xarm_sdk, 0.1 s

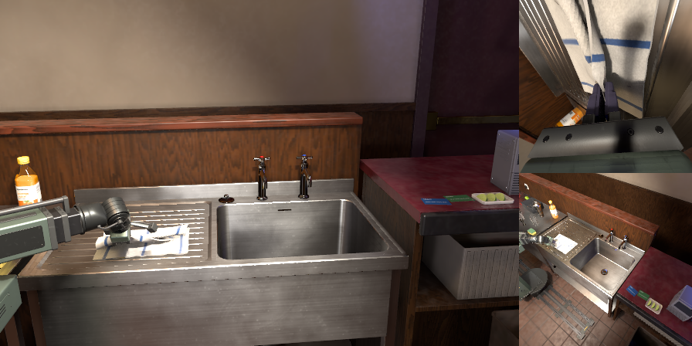R 408 -354 336, 65 5 -76, -75 -6 -66, 5. Base. Camera -963 -677 966, 95 -8 -30, -9 -100 -1
arm.set_servo_cartesian([407.9, -354.1, 336.0, -139.1, 0.1, -85.7])
arm.set_gripper_position(41)
base.move(0.0, 0.0, 0.0)

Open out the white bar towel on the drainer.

arm.set_servo_cartesian([405.9, -354.5, 333.2, -140.2, -0.1, -85.7])
arm.set_gripper_position(0)
